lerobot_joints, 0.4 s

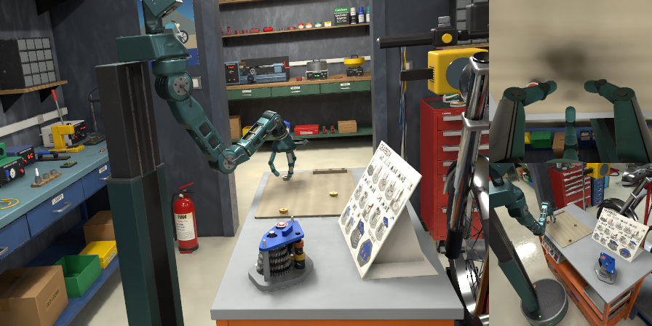R joints -56 23 100 10 -85 167, 329 400 63, 0 -1 -100, -32 -95 1, 52, tips 0 -34 152, 30 17 152, -29 17 153. Torso joints 725. Base. Camera 972 -1595 633, -37 90 -24, 93 36 -9
{"j1.pos": -56.0, "j2.pos": 23.1, "j3.pos": 100.2, "j4.pos": 9.7, "j5.pos": -84.8, "j6.pos": 166.8, "grip.pos": 35, "thumb_x.pos": 0.0, "thumb_y.pos": -34.2, "thumb_z.pos": 152.5, "index_x.pos": 29.8, "index_y.pos": 17.2, "index_z.pos": 152.4, "middle_x.pos": -29.2, "middle_y.pos": 16.8, "middle_z.pos": 152.6, "t1.pos": 725.4, "forward.pos": 0.0, "left.pos": 0.0, "turn_left.pos": 0.0}

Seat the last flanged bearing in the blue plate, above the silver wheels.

{"j1.pos": -62.1, "j2.pos": 29.6, "j3.pos": 87.1, "j4.pos": 9.3, "j5.pos": -77.5, "j6.pos": 166.8, "grip.pos": 35, "thumb_x.pos": 0.0, "thumb_y.pos": -33.9, "thumb_z.pos": 152.6, "index_x.pos": 29.7, "index_y.pos": 17.0, "index_z.pos": 152.6, "middle_x.pos": -29.4, "middle_y.pos": 17.0, "middle_z.pos": 152.7, "t1.pos": 725.4, "forward.pos": -0.1, "left.pos": 0.0, "turn_left.pos": 0.0}
